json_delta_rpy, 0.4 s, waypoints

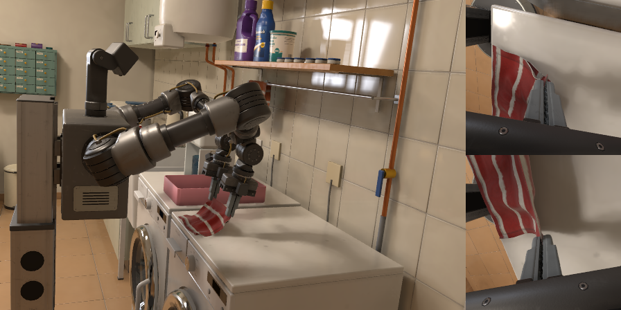R 466 -113 926, -19 9 -98, 98 0 -20, 2. L 464 66 926, -20 -6 -98, 98 1 -20, 2. Base. Camera -46 -1429 1375, 35 92 -18, 94 -34 8

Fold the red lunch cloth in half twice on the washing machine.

{"right": {"position": {"x": 31.3, "y": -0.3, "z": -18.1}, "rotation": {"roll": 0.0, "pitch": 1.0, "yaw": 0.0}, "grip": 0.00}, "left": {"position": {"x": 31.8, "y": 0.4, "z": -18.4}, "rotation": {"roll": 0.3, "pitch": 1.3, "yaw": -0.3}, "grip": 0.00}, "base": {"forward": 0.0, "left": 0.0, "turn_left": -0.1}}
